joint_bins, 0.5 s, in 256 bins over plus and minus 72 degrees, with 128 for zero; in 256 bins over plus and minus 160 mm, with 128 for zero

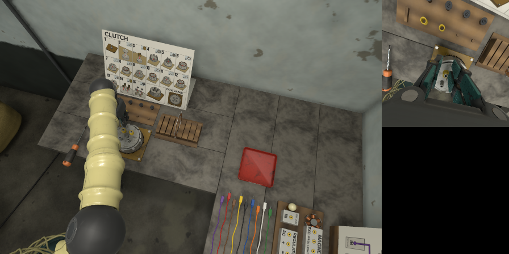R joints 129 23 43 87 -50 -68 -150, 831 -121 129, 1 0 -100, 20 -98 0, 24. Torso joints 479. Base. Camera 542 -581 1071, 37 17 -91, 41 -91 0

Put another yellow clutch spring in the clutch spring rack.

130 131 126 136 126 132 130 54 128 128 128 128
